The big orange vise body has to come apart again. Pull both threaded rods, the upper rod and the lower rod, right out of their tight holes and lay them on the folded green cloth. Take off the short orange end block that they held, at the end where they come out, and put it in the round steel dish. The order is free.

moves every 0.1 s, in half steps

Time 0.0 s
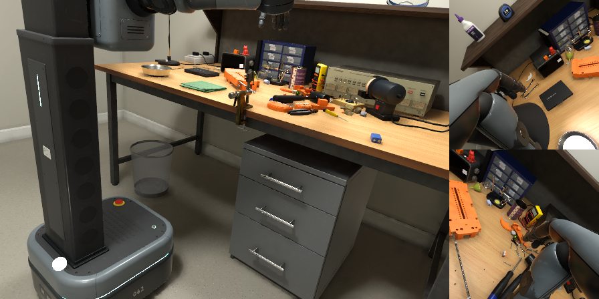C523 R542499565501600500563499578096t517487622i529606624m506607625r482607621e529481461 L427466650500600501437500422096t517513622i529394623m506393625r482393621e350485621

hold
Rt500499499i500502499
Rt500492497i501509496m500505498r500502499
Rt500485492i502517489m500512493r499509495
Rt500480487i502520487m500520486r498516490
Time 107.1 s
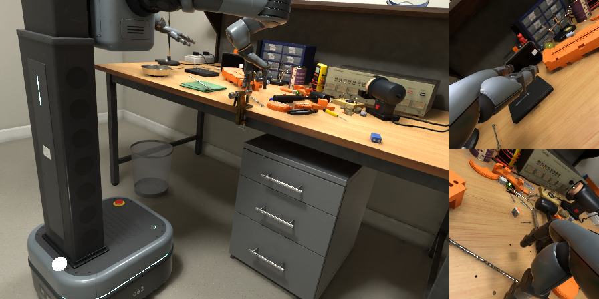C523 R538558574500600500598500518054t517499625i528598626m506542578r487538572e532488485 L445542658518597516426524437047t571413586i534355594m506344597r478352593e332484612

Rm500502497
Rt500494498r500501499
R500502500t500503501i499494501m500501499
R499508498t500505501
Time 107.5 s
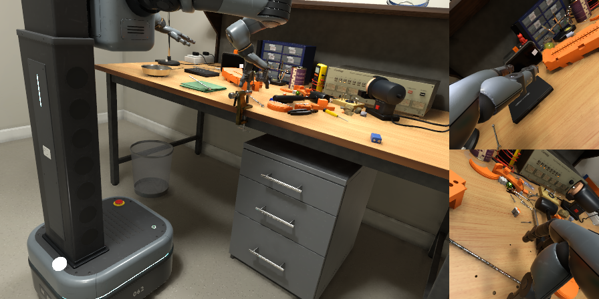C523 R538558574500600500598500518068t517489622i529603624m506544575r487540567e532488485 L445542658518597516426524437047t571413586i534355594m506344597r478352593e332484612

R499514498t500508501i499494501
R500516500t500507500i499493500
R500516500t500508500i499492500
R500516500t500509497i499488492
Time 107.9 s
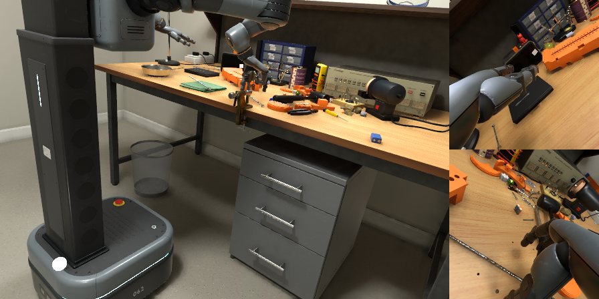C523 R538562574500600500598500518053t517499623i528593625m506544575r487540567e532489485 L445542658518597516426524437047t571413586i534355594m506344597r478352593e332484612

R500516500t500508495i500493494
R500514500t500510488i500492488
R500514500t500511487i500494491
R499516498t500511490i499490492
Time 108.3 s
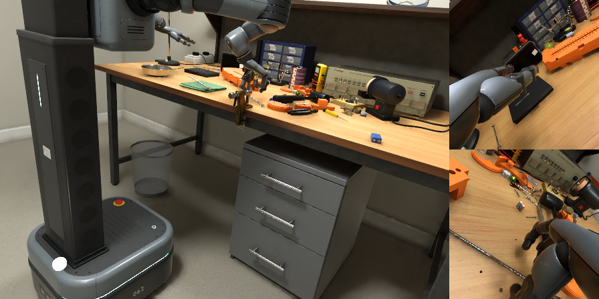C523 R538565574500600500598500518033t517512612i527580612m506544575r487540567e532491486 L445542658518597516426524437047t571413586i534355594m506344597r478352593e332484612

R499516498t500510495i499489496
R500516500t500509499i499490499
R500516500t500511500i499489500
Rt500508500i500495500
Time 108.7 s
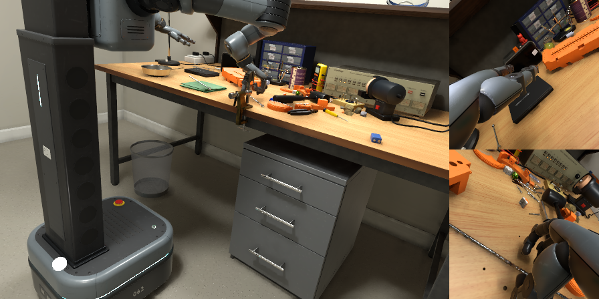C523 R538569574500600500598500518014t517525608i526567609m506544575r487540567e532493487 L445542658518597516426524437047t571413586i534355594m506344597r478352593e332484612

R500502500t500503500i500499500
R500500500500502500500t501498499i500495498m500500499r500500499
Rt500495500i500498500m500500499r500500499
Rt500502500m500501500r500499500
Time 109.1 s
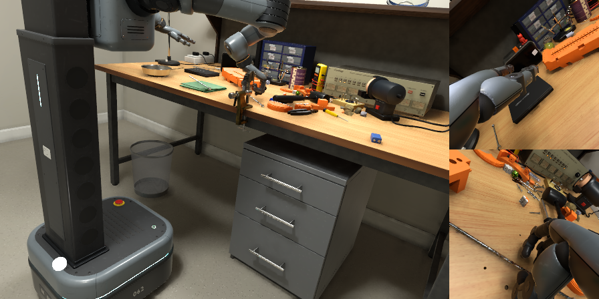C523 R538569574500600500599500517010t518526608i525562608m506544574r487540566e532493487 L445542658518597516426524437047t571413586i534355594m506344597r478352593e332484612

Rt500502499i500499500m500500501r500499500
R500504500t500501500i500500501r500500501
R500510500t500500499i500499499r500501500
R500516500t500504499i500496498m500500498r500501498
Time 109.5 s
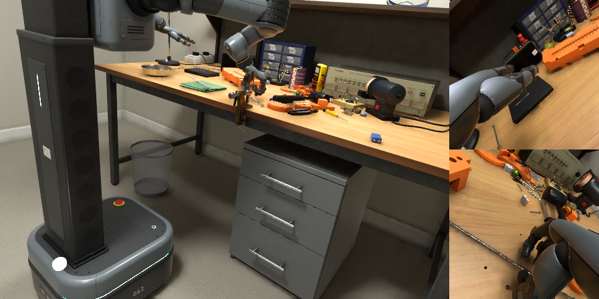C523 R538570574500600500599500517008t518528607i525562609m506544575r487540567e532493487 L445542658518597516426524437047t571413586i534355594m506344597r478352593e332484612

R500516500t500502500i500499500m500500499r500501500
R499514498
R499512498t500503499i500498499m500500499r500500499
Rt500501500i500501500m500500501r500499500
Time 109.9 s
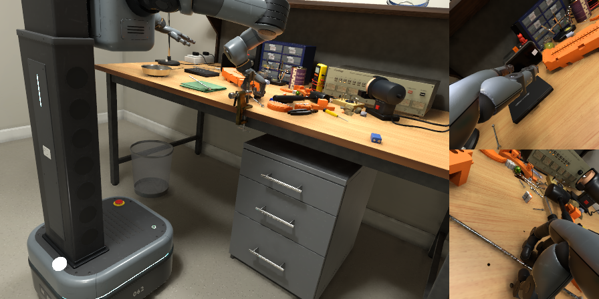C523 R538573574500600500599500517005t518531607i525560608m506544574r487541566e531495488 L445542658518597516426524437047t571413586i534355594m506344597r478352593e332484612

R500504500i500502501
hold
Rt499499502i500503502
Rt500501501i500499501
Rt500504501i500496501
hold
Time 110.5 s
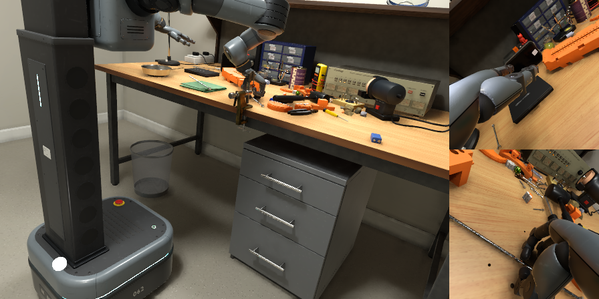C523 R538573574500600500599500517000t518534607i525558609m506544575r487540566e531495488 L445542658518597516426524437047t571413586i534355594m506344597r478352593e332484612

Rt500504500i500495500
Rt500503500i500495500
hold
Rt500499500i500501500
Rt500501499i500499499m500500499r500500499
Rt500502499i500498499m500500497r500500498
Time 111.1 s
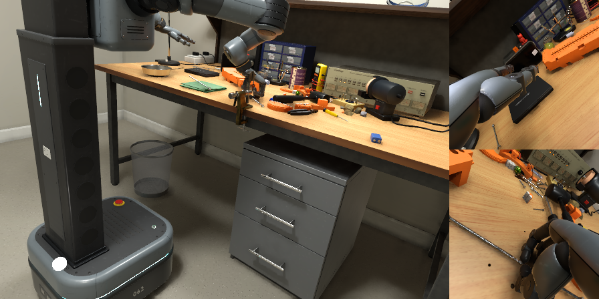C523 R538573574500600500599500517000t518536607i525554608m506544574r487540566e531495488 L445542658518597516426524437047t571413586i534355594m506344597r478352593e332484612

Ri500497499r500500497
Rm500500497r500500497
Rm500500497r500500497
R499502498
